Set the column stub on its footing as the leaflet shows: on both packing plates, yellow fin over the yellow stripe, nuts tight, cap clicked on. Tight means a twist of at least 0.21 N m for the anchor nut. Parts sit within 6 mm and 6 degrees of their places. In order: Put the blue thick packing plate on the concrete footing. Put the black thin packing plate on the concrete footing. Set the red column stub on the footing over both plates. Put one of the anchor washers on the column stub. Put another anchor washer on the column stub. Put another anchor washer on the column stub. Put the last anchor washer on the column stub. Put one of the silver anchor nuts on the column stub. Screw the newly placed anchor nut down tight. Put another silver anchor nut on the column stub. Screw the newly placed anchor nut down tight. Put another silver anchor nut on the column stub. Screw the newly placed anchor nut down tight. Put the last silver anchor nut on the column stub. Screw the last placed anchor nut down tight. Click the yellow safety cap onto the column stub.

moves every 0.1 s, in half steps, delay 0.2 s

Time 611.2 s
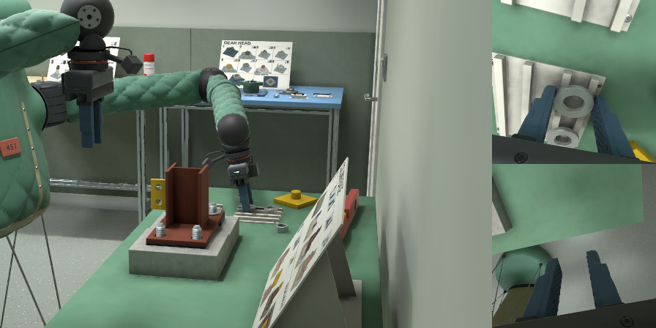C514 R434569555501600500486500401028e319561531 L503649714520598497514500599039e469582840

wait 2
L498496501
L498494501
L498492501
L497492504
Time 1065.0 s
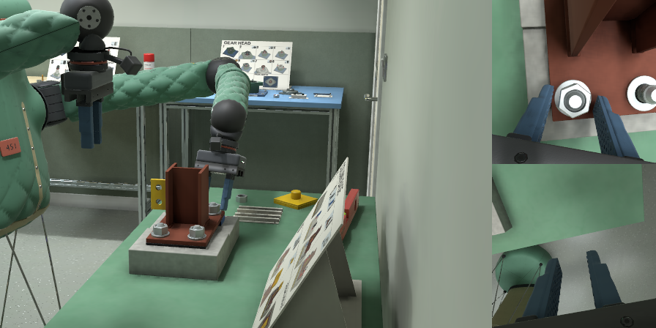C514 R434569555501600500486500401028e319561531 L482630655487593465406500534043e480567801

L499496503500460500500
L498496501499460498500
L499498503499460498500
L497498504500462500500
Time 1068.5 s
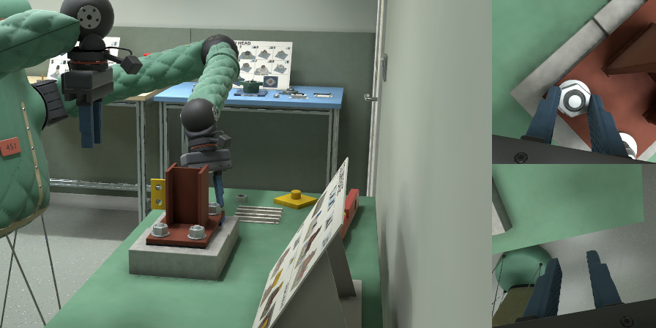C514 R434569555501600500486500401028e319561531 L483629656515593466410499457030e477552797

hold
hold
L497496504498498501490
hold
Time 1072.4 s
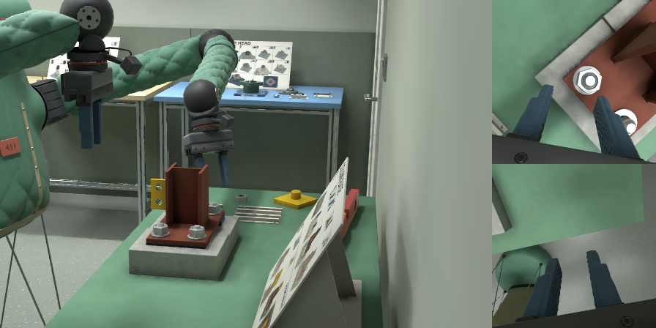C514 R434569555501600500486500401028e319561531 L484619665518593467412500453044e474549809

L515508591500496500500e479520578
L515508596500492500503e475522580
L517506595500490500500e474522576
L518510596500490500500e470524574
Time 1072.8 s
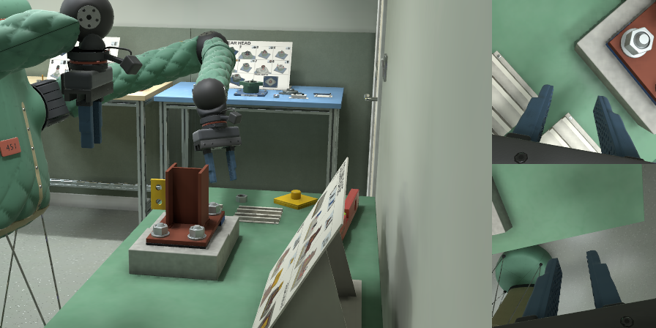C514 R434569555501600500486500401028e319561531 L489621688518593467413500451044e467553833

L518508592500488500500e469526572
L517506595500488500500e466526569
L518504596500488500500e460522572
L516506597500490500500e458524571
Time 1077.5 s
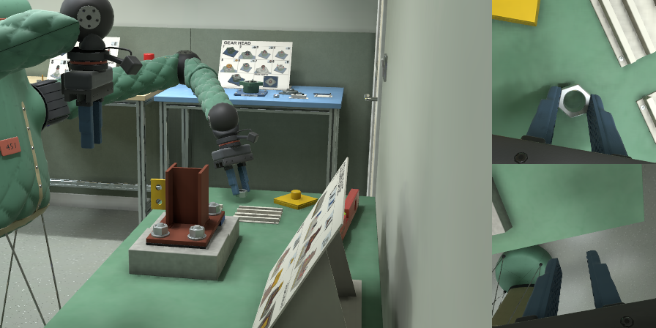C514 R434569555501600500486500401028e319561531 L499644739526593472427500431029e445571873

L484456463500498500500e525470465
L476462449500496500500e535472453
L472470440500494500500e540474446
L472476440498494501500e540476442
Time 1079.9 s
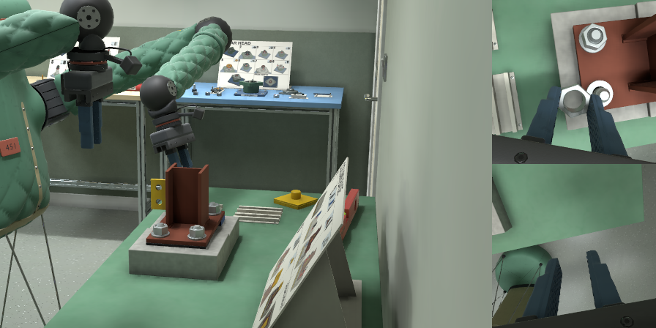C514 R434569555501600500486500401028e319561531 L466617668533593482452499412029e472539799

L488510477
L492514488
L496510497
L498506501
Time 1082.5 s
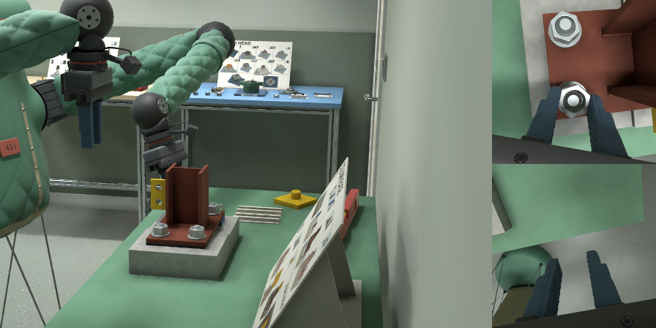C514 R434569555501600500486500401028e319561531 L463626659534593483456500410029e474542786

L499498503
L501498502
hold
hold
hold
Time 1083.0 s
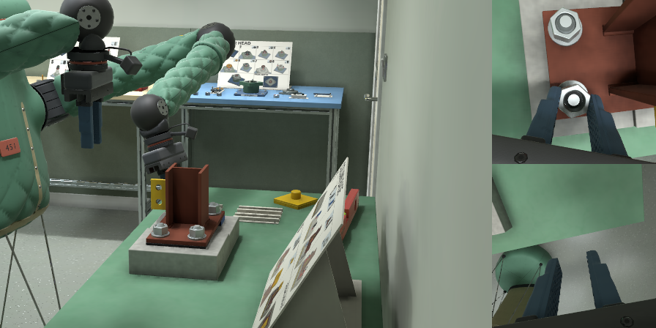C514 R434569555501600500486500401028e319561531 L463626659534593483456499410029e475543786

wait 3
L501500502499502498500
L499500503499516498500
L498502501500532500500
L499500503500538500500
L501500502499540498500
L499500503499542498500e505520522
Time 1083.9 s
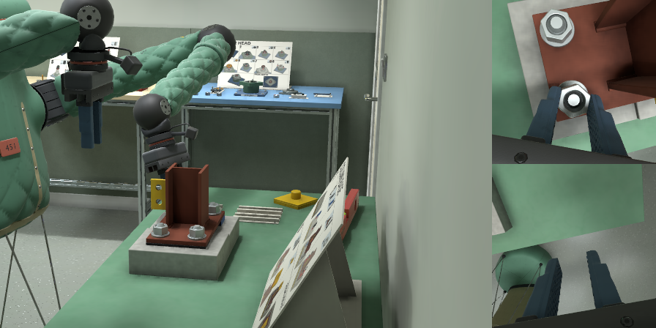C514 R434569555501600500486500401028e319561531 L463626659531593478442499418029e475544789

L499500503500542500500
L498500501500540500500
L498500501499540498500
L498500501499540498500
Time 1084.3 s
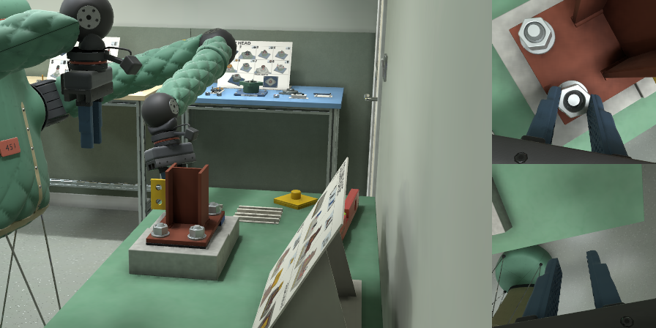C514 R434569555501600500486500401028e319561531 L463627659521593469418499442029e476549797

L498500501500540500500
L498500501499540498500e506526512
L498500501499540498500
L498500501500542500500
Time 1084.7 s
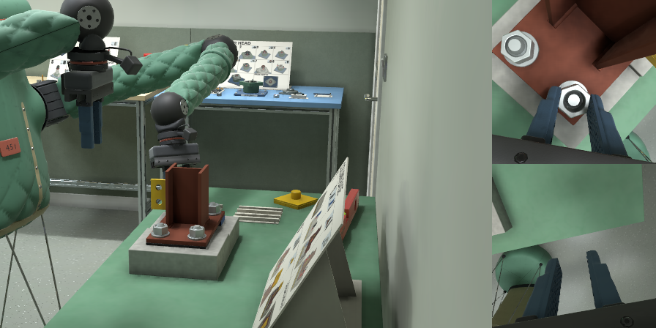C514 R434569555501600500486500401028e319561531 L463627659513593464406499465029e476552800

L498500501499540498500
L498500501499540498500
L498500501499542498500e507528496
L498500501499542498500
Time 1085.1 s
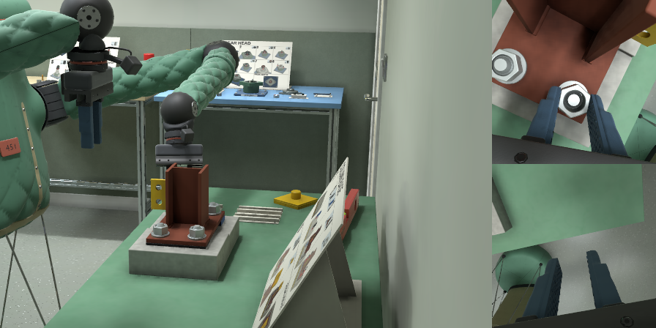C514 R434569555501600500486500401028e319561531 L463627658500593462400499497029e477558804

L499500503499540498500
L499500503499540498500
L499500503499540498500
L499502503499540498500
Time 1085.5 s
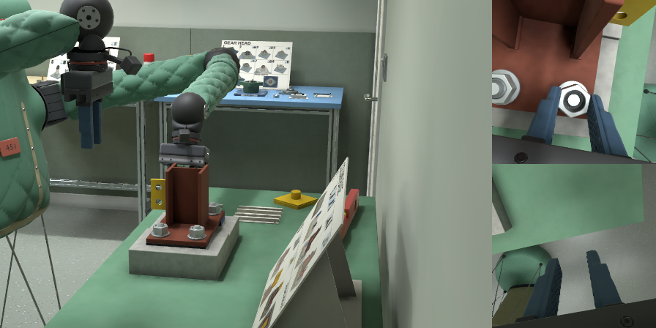C514 R434569555501600500486500401028e319561531 L462627658490593463403499524029e478562804

L499502503499540498500
L499502503499540498500e508528480
L499502503499540498500
L499502503499542498500
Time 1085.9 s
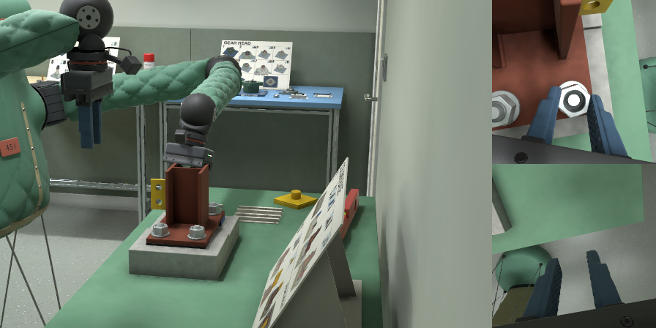C514 R434569555501600500486500401028e319561531 L462627658479593468416500554029e480568802

L499502503499540498500
L499502503499540498500
L499502503499538498500e506516472
L499502503499524498500
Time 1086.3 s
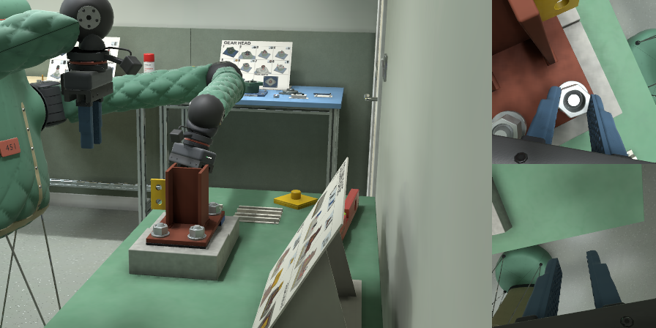C514 R434569555501600500486500401028e319561531 L462627658471592475433500574029e481572800

hold
hold
L499498503500500500500
hold
hold
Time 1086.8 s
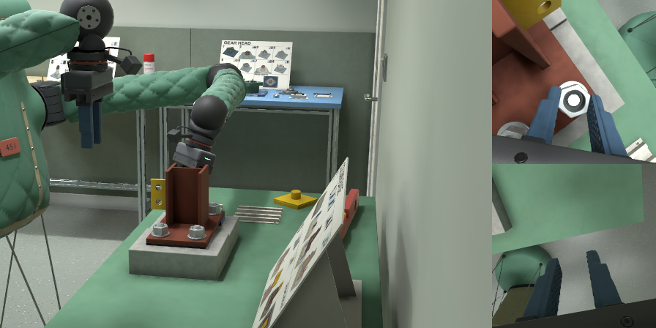C514 R434569555501600500486500401028e319561531 L462627658468592479444499583029e481573797

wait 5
L499496503500500500515
L499498503500500500514
hold
hold
L496496502
L496496502499490498500
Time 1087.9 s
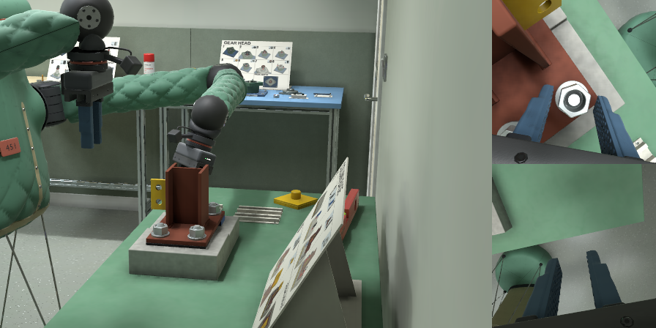C514 R434569555501600500486500401028e319561531 L462627658468593479444499583043e481573797

L499500503499474498500
L500500504499464498500
L500498504500460500500
L499496503498460501500
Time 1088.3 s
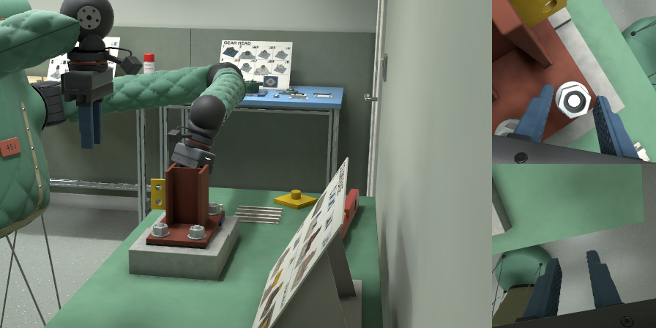C514 R434569555501600500486500401028e319561531 L462627658472593475434500575043e481571799

L498498501498460501500e496484506
L498498501500460500500
L499496503500460500500
L499498503500460500500
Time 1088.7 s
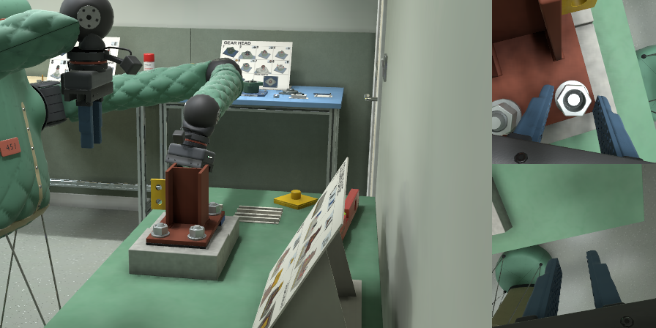C514 R434569555501600500486500401028e319561531 L462627658479592468417500556043e480568802

L498496501500462500500
L498496501500460500500
L499498503499460498500
L499496503499460498500
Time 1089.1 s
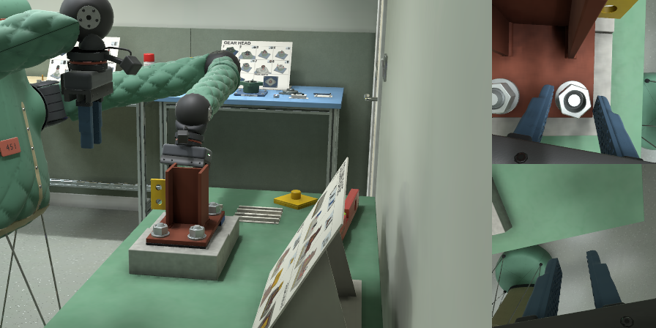C514 R434569555501600500486500401028e319561531 L462627658489593464404500529043e479563804

L499496503500460500500e496474488
L498496501500460500500
L499496503500462500500
L499498503500462500500
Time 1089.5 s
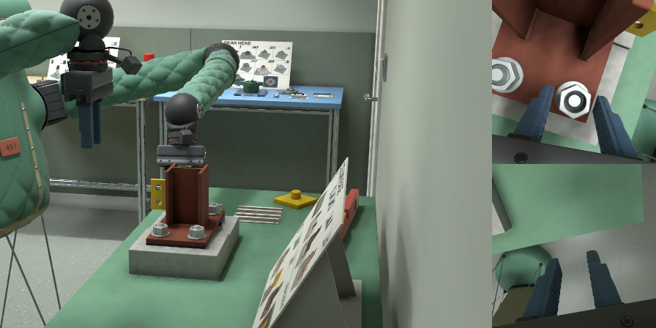C514 R434569555501600500486500401028e319561531 L463627658500593462400500499043e477557803

L499496503500460500500
L499496503500460500500
L499498503500462500500e499482476
L499498503500460500500
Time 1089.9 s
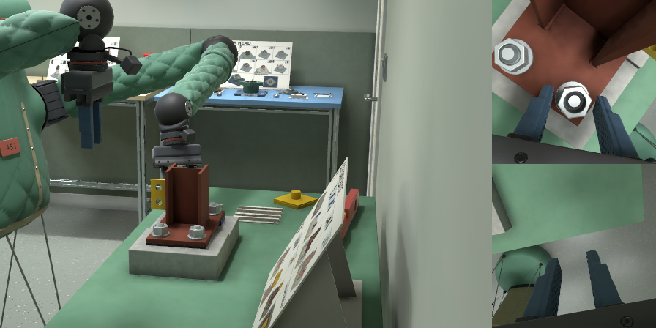C514 R434569555501600500486500401028e319561531 L463627658511593464405500470043e476552801

L499496503500460500500
L499498503499460498500
L499498503499460498500
L499496503500462500500e499488462
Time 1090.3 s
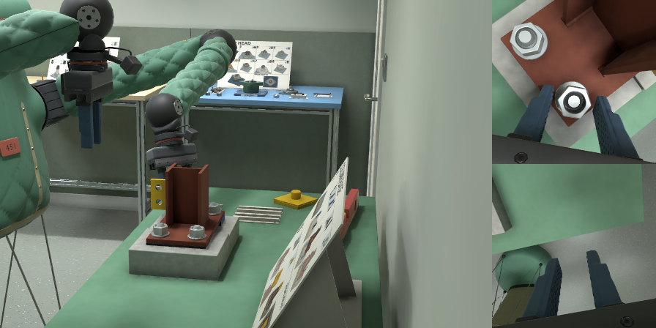C514 R434569555501600500486500401028e319561531 L463627659521593469418499443043e476548796

L497496504500460500500
L497496504500460500500
L496498502500462500500
L498498501500472500500e499492467
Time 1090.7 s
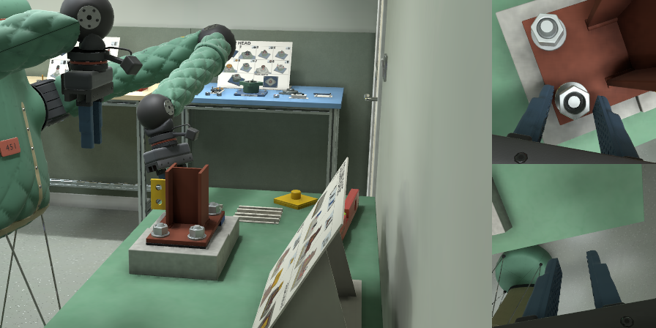C514 R434569555501600500486500401028e319561531 L463627659530592476438499421043e475544791

L499496503500486500500
hold
hold
L499498503500500500496
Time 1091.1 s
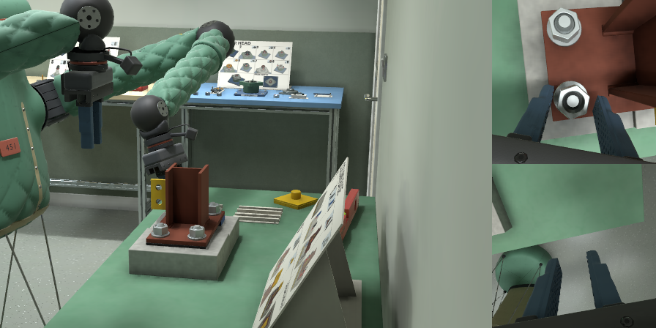C514 R434570555501600500486500401028e319561531 L463627659534592483456499410043e474541786

hold
hold
L497496504500500500496
hold
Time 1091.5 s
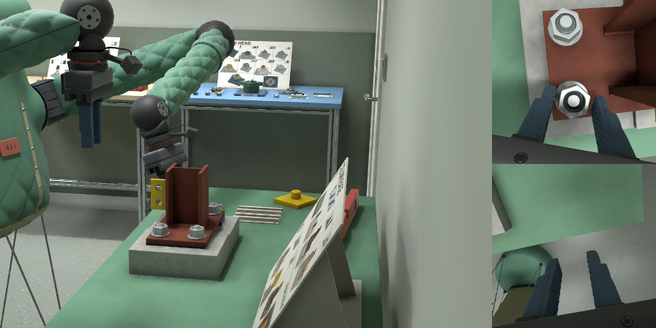C514 R434569555501600500486500401028e319561531 L463627659534593483456499410039e474541786

hold
L499498503500500500496
hold
L499498503500500500496
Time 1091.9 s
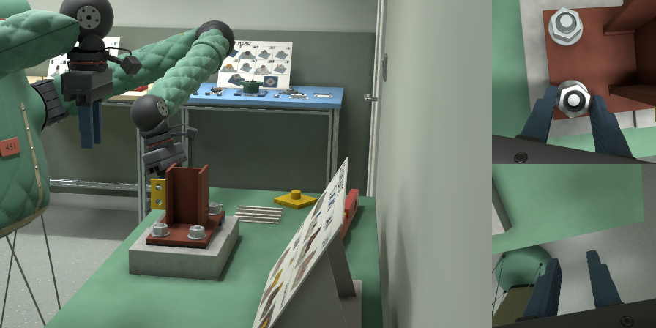C514 R434569555501600500486500401028e319561531 L463627659534593483456499410035e474541786

hold
L499498503499500498496
hold
hold
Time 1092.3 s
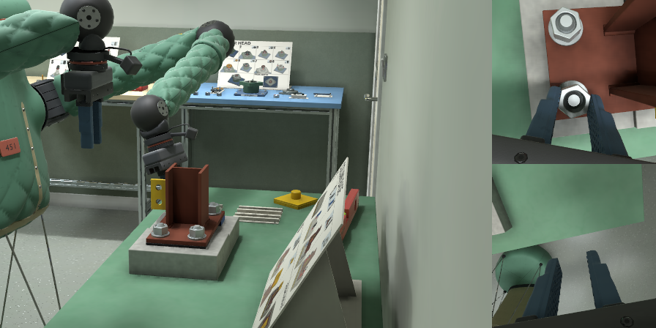C514 R434569555501600500486500401028e319561531 L463627659534593483456500410030e474541786

L499498503500518500500
L499498503500534500500
L499498503500540500500
L499498503500540500500
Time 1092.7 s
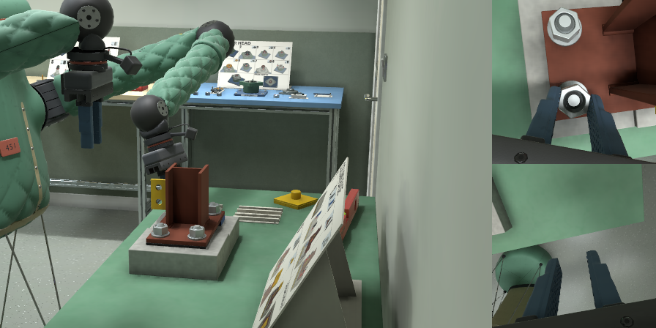C514 R434569555501600500486500401028e319561531 L463627659533592481452500413029e474542787

L498498501500540500500e505520520
L498498501500538500500
L498498501500540500500
L498498501500540500500
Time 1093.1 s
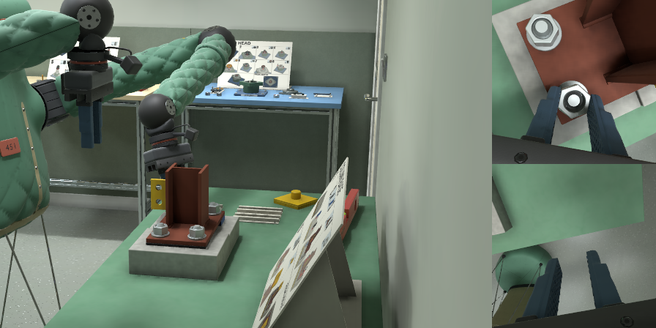C514 R434569555501600500486500401028e319561531 L463627659526592472428499431029e475546793

L499498503500540500500
L499498503500540500500e505524511
L499498503499540498500
L501498502499540498500
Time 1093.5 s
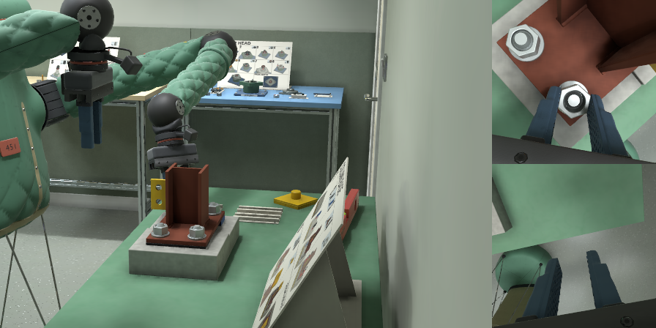C514 R434569555501600500486500401028e319561531 L463627659517593466411499455029e476550799

L501498502500540500500
L499498503500538500500
L501498502499540498500
L501498502499540498500e507528496
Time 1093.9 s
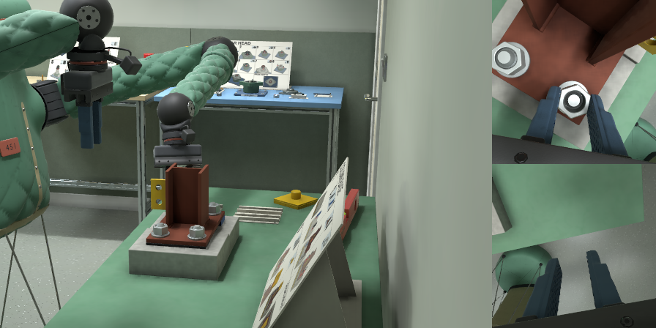C514 R434569555501600500486500401028e319561531 L463627658506592462401499483029e477555803

L501498502499540498500
L501498502499540498500
L501498502499538498500
L501498502499538498500
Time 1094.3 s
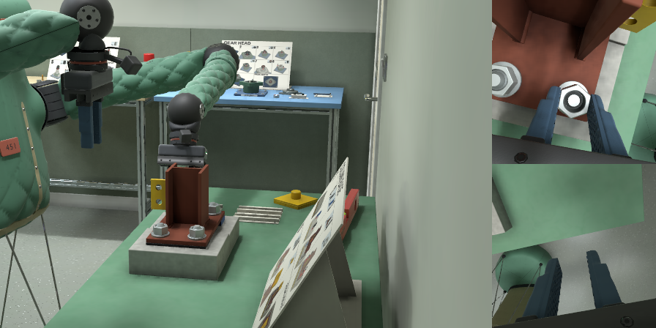C514 R434569555501600500486500401028e319561531 L463627658494592462401499513029e478560804

L499498503499540498500
L499500503499540498500
L501500502499540498500e507522478
L501500502499540498500
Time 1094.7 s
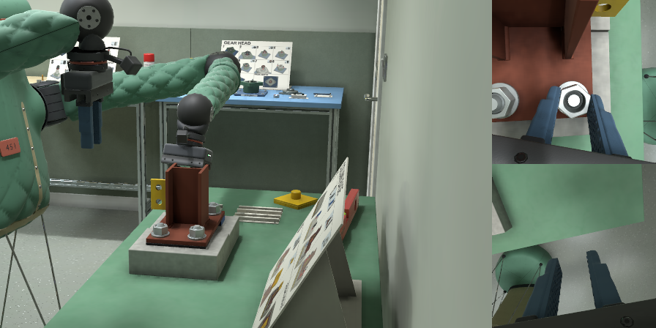C514 R434569555501600500486500401028e319561531 L462627658484592465409499542029e479566804

L501500502499540498500
L501500502499538498500
L501500502499540498500
L501500502499536498500
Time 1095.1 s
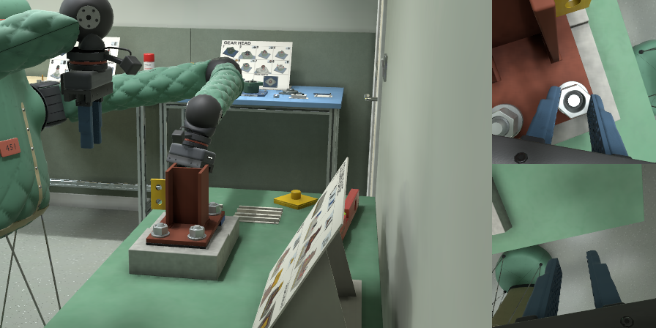C514 R434569555501600500486500401028e319561531 L462627658474592472425499567029e480569801

L501500502499524498500
hold
hold
L499498503500500500500
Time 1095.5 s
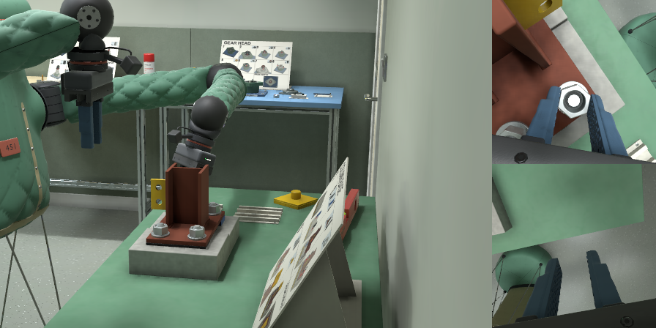C514 R434569555501600500486500401028e319561531 L462627658468592479445499583029e481573797

hold
hold
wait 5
L499498503500500500515
L499498503500500500513
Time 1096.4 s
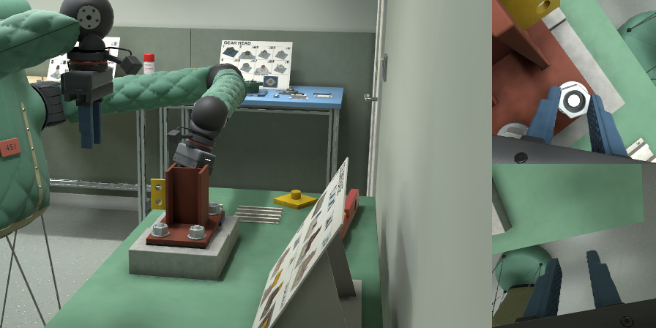C514 R434569555501600500486500401028e319561531 L462627658468592479445499584029e481573797

hold
L496496502
hold
L499496503499488498500
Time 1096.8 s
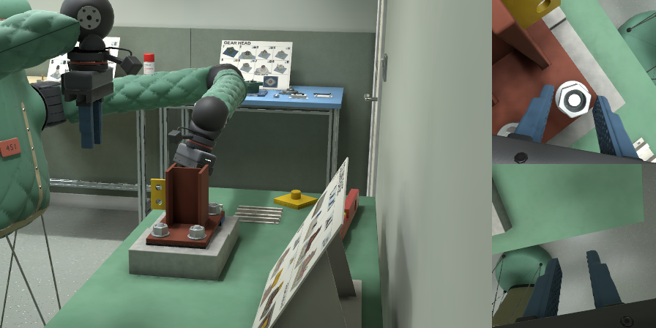C514 R434569555501600500486500401028e319561531 L462627658468592480445499584042e481573797

L501498502499472498500
L502498504499462498500
L501498502500460500500
L499498503500460500500
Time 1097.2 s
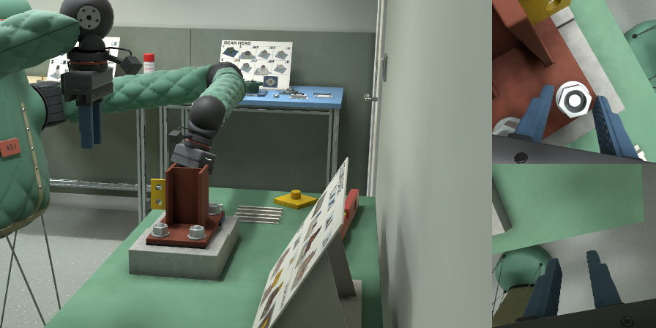C514 R434569555501600500486500401028e319561531 L462627658471593475435500576042e481572798

L496498502500460500500e496482506
L496496502500460500500
L499496503500460500500
L499496503499460498500
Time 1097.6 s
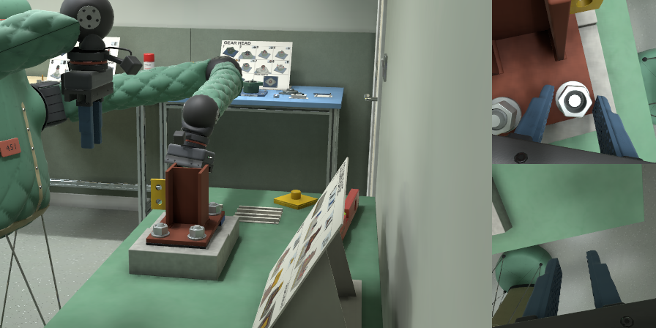C514 R434569555501600500486500401028e319561531 L462627658480593468415500553042e480568802

L499494503497460499500
L499496503498460501500
L501498502500460500500e497480490
L499498503500460500500
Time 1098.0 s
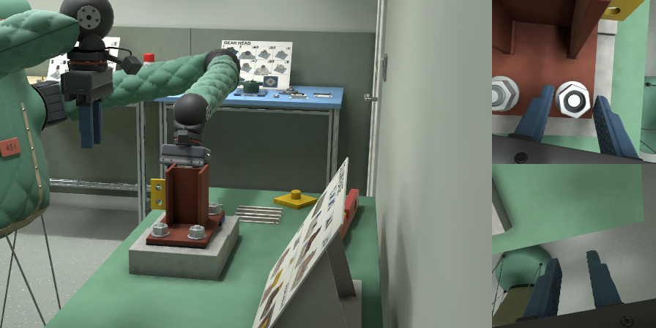C514 R434569555501600500486500401028e319561531 L463627658490592463403500525042e478563804

L499498503500460500500
L499496503500462500500e496476484
L499496503500460500500
L499496503500460500500
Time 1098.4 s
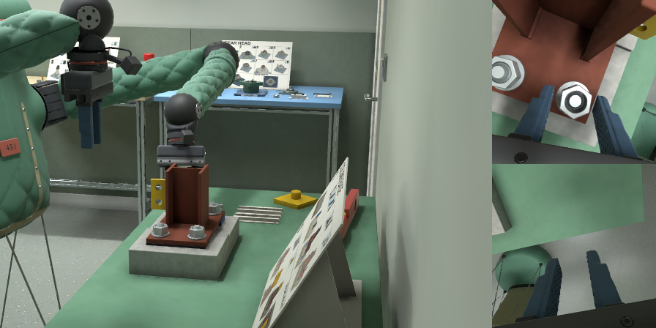C514 R434569555501600500486500401028e319561531 L463627658501592462400500496042e477558804

L499496503500460500500
L499498503500460500500
L499498503500460500500
L499496503500460500500e498482470
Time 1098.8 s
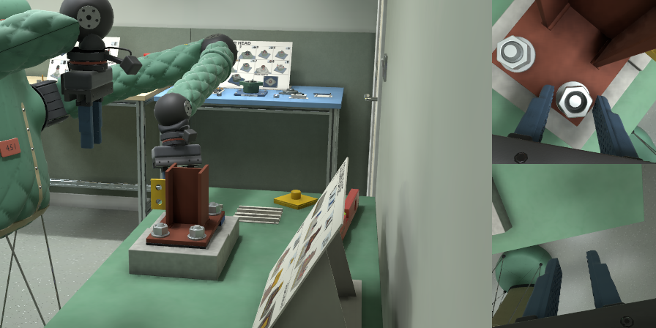C514 R434569555501600500486500401028e319561531 L463627658514593465407499463042e476551800

L497496504500462500500
L497498504499462498500
L497498504500460500500
L499496503500460500500
